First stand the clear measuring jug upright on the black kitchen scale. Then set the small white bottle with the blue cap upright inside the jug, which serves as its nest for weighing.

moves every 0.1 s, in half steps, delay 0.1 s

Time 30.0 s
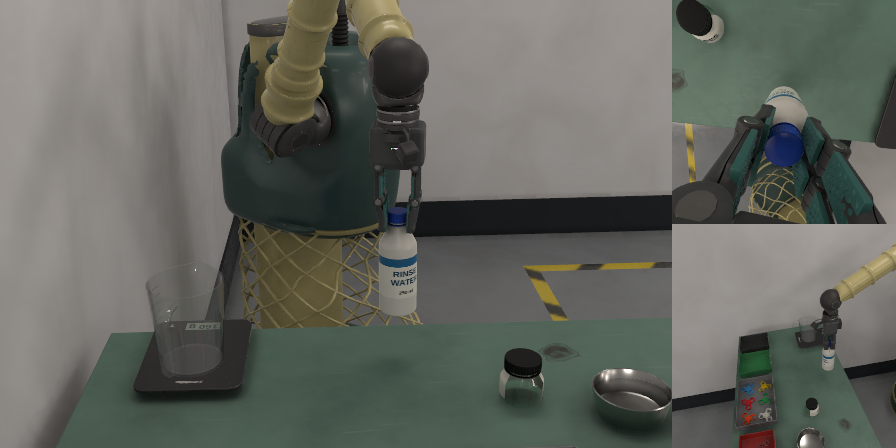C522 R519615537500600500401500517029e496518649

R462482498
R462480498
R462480496500500502500
R464480497
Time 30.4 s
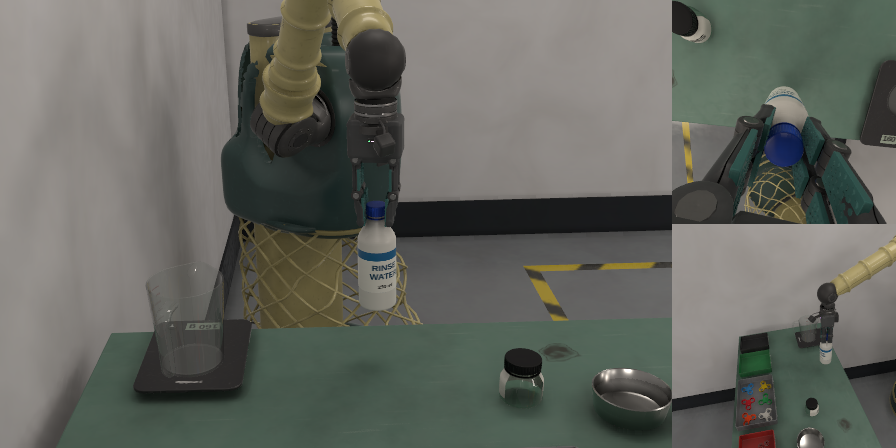C522 R511611536500600500401500517029e491517649

R465482499
R465482499
R464482497
R468484497
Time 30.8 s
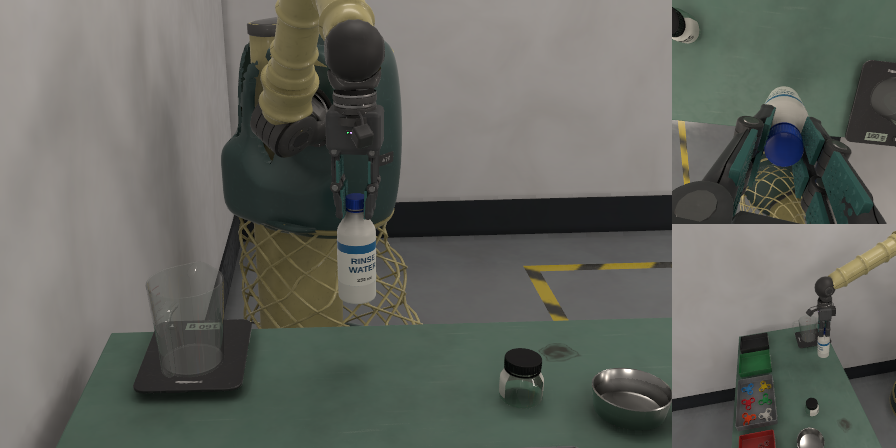C522 R504608535500600500401500516029e488516650

R470484498
R473484501
R475484501
R476486499
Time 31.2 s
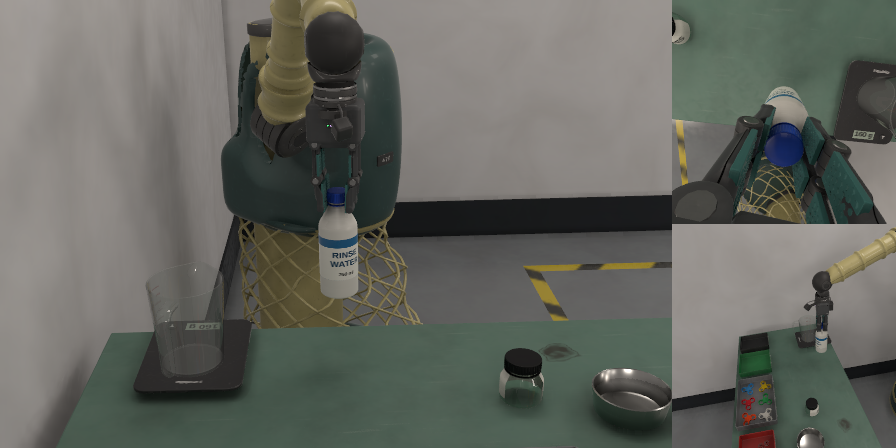C522 R497605535500600500401500516029e483515650

R478488499
R482488500
R485490501
R488490500
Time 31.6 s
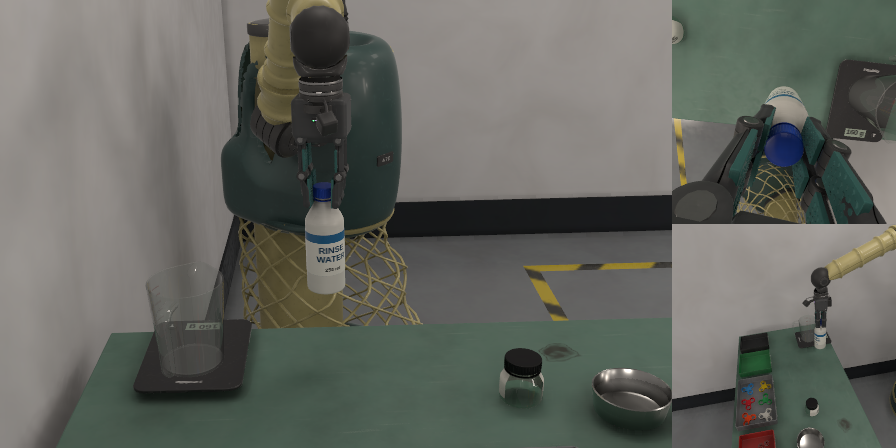C522 R492603534500600500401500517029e481514650

R488492500
R492494500
R496496501
R500496502
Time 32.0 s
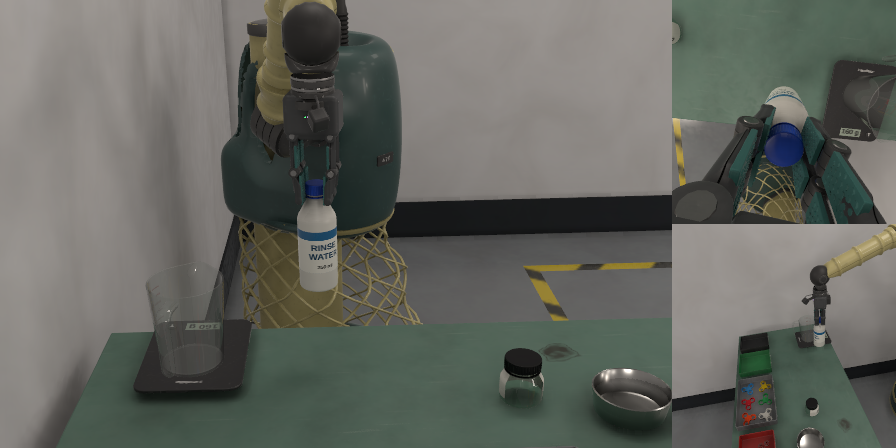C522 R490602534500600500401500516029e480514650

hold
hold
R498496502
R496494501
